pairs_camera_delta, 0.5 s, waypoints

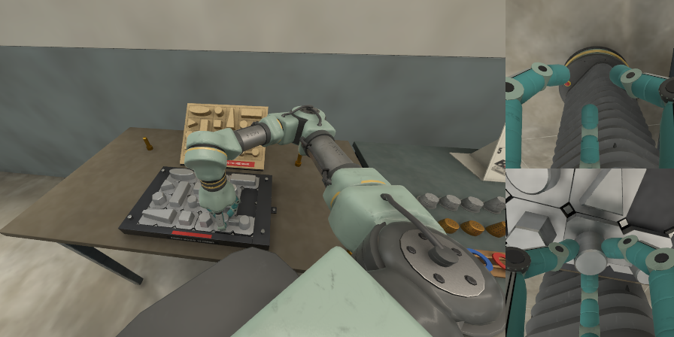R -87 144 497, 2 74 67, 93 24 -29, 25, tips 0 -19 145, 18 11 146, -19 11 146. L -504 299 274, 0 72 69, -24 -67 70, 43, tips 0 30 146, 26 -15 146, -26 -15 146. Base. Camera 493, 0 -73 -69

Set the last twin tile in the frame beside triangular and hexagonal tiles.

R: position x=-1 y=+7 z=+7 rotation rx=-0.6 ry=+1.0 rz=-1.1 grip=-15 thumb thumb_x=+0 thumb_y=+24 thumb_z=-13 index index_x=-34 index_y=-17 index_z=-26 middle middle_x=+35 middle_y=-20 middle_z=-29 | L: position x=+0 y=+0 z=+0 grip=+1 thumb thumb_x=+0 thumb_y=+0 thumb_z=+0 index index_x=+0 index_y=+0 index_z=+0 middle middle_x=+0 middle_y=+0 middle_z=+0 | base forward=+0 left=+0 turn_left=+0.0
